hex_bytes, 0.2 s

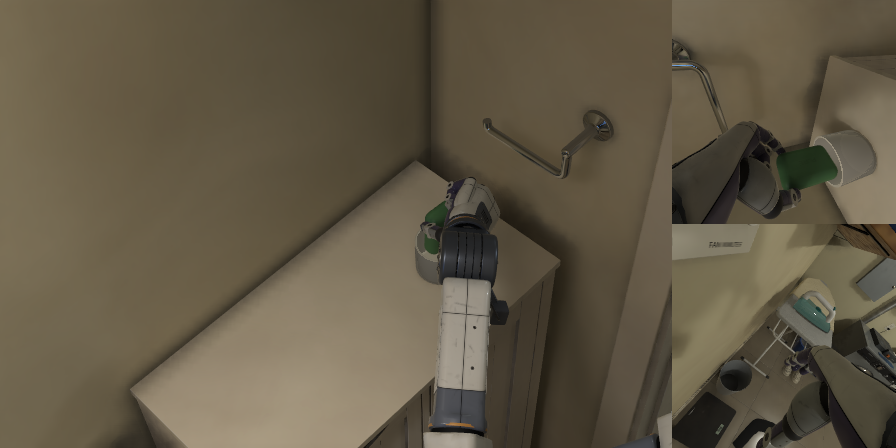R 451 1140 1303, 0 100 0, -74 0 68, 96, tips 15 -12 123, 21 106 124, 4 106 125, -13 107 122, -28 104 102. L 69 1266 1018, -52 61 59, -75 0 -66, 30, tips 14 -17 124, 15 -79 125, 6 -45 63, -10 -43 56, -22 -42 51. Camera 1396, -5 78 62, 100 7 0

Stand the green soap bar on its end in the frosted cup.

8008008008008008000008008008008008008008008008008008008008008008008E47FE8A9800800800D7D800800800800800800800800800800800800800800800
